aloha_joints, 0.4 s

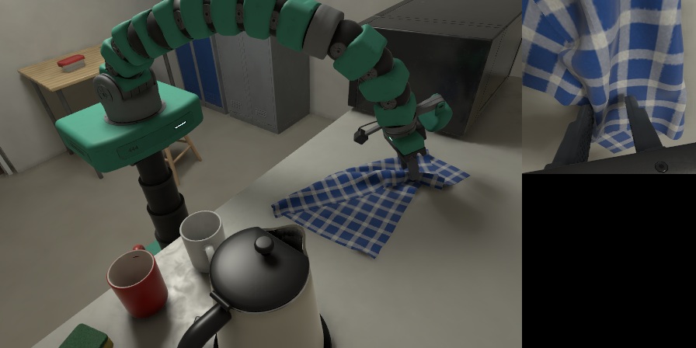R joints -12 24 -4 10 13 18 -36, 766 284 932, 23 24 -94, -76 65 -2, 35. Torso joints 396. Camera 974 -391 1438, -58 54 -61, 73 68 -10
[-0.215, 0.411, -0.071, 0.169, 0.234, 0.311, -0.623, 0.32, 0.396]

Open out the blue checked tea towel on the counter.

[-0.183, 0.403, -0.089, 0.144, 0.181, 0.391, -0.696, 0.41, 0.396]
